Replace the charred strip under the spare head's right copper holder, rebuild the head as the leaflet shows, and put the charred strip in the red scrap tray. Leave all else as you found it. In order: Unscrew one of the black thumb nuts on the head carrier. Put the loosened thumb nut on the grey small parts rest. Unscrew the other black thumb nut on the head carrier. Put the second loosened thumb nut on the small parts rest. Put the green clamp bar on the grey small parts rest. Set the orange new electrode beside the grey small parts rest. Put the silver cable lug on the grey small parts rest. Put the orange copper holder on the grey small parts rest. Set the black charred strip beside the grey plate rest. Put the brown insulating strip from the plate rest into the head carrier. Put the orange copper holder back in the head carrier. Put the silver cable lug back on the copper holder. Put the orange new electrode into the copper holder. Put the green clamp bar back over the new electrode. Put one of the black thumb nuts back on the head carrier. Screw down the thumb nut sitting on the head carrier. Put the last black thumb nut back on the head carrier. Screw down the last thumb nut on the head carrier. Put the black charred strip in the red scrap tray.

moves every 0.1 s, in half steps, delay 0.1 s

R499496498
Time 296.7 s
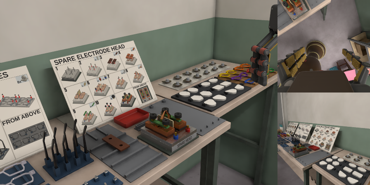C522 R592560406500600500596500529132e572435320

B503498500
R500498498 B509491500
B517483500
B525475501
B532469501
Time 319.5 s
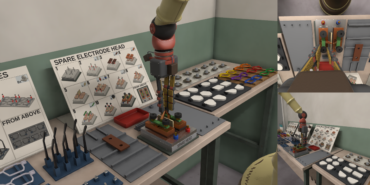C522 R523604467500600500428500431023e555463397

R502496499500408500500
R502496499500392500500
R504496499500392500500
R504496499500392502500
R504496499500390502500
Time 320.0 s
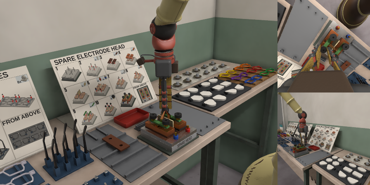C522 R523604467501600500493500400023e555462397

R502496499500390500500
R502496499500390500500
R502496499500392500500
R502496499500392500500
R502496499500390500500
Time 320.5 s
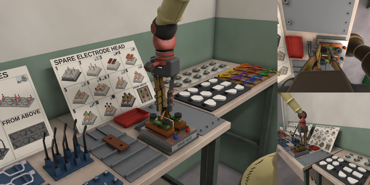C522 R524604467500600500582501442023e556462397

R502496499500390500500
R502496499498390500500
R502496499498398500514
R502496499500436500509
hold
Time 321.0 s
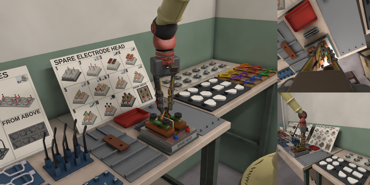C522 R524604467500600500592500538023e556463397

hold
R502496499500500500500
hold
R502498499500508500500
R502498499500544500500
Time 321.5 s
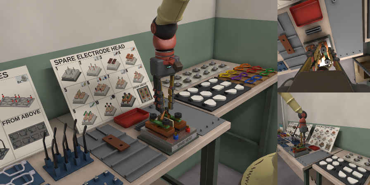C522 R524604467500600500588500547032e556462397

R502496499500584500500
R502496499500604500500
R502496499500606500500
R503496497500606500500
R503496497502608500500
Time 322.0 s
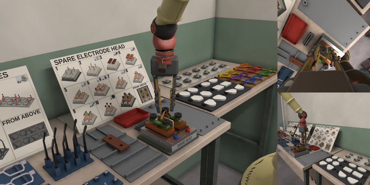C522 R524604467500600500597500477032e556463397

R502496499502608500500
R500498498500606500500
R500498498500606500500
R500498498500608500500
R502496499500608500500
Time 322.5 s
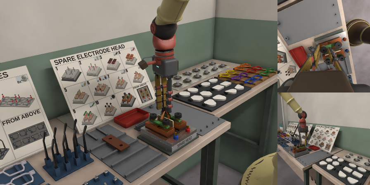C522 R523604467500600500533500406032e555463397

R502496499500606500500
R502496499502606500500
R502496499502600500483
R502496499500570500500
R502498499500534500500
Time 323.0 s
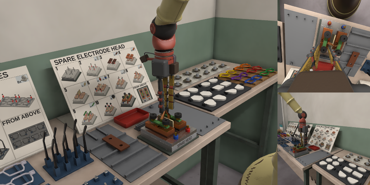C522 R523604467500600500440500420032e555462397

R502496499500512500500
R502496499
hold
hold
hold
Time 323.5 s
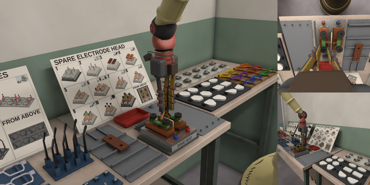C522 R523604467500600500428500431024e555463397

hold
R502496499500454500500
R502496499500408500500
R503496497500392500500
R503496497500392500500
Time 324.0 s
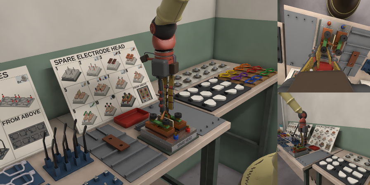C522 R523604467500600500455500411023e555463397

R503496497500392502500
R503496497500390502500
R502496499500390500500
R502496499500390500500
R502496499498392500500
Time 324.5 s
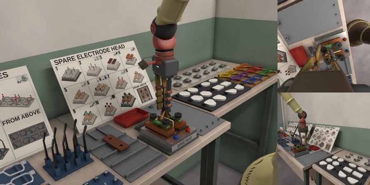C522 R523604467500600501552501415023e556462397

R502496499498392500500
R504496499500390500500
R504496499500390500500
R504496499500390500500
R502496499500398500514
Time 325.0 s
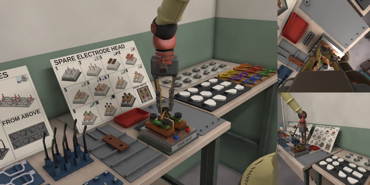C522 R523604467499600500599500510023e556462397

R502496499500436500509
hold
hold
R502498499500500500500
hold
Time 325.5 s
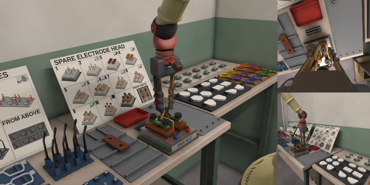C522 R524604467499600500588500547032e556462397

R502496499500508500500
R502496499500544500500
R502496499500584500500
R502496499500604500500
R502496499500606500500
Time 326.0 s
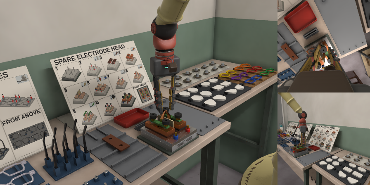C522 R524604467500600500599500517032e556463397

R502496499500606500500
R502496499500608500500
R503496497500608500500
R503496497502606500500
R500498498502606500500
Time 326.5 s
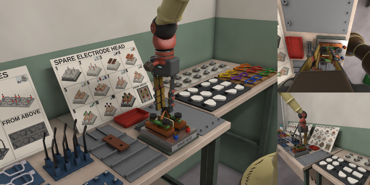C522 R524604467500600500567500426032e556463397

R500498498500608500500
R502498499500608500500
R502496499500606500500
R502496499500606500500
R502496499500600500483
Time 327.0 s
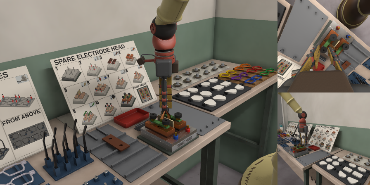C522 R523604467500600500474500403032e556463397

R502496499502570500500
R502496499502534500500
R500496498500512500500
hold
hold
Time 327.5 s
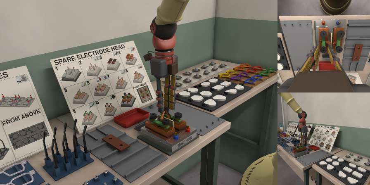C522 R523604467500600500428500431031e555463397

hold
hold
hold
R502496499500454500500
R504496499500410500500
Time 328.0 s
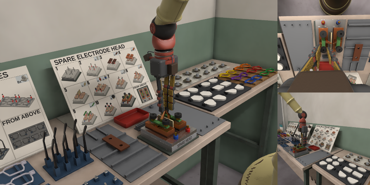C522 R523604467500600500428500431023e555463397

R504496499500392500490
R504496499500390500500
R504496499500390500500
R502496499500392500500
R502496499500392500500
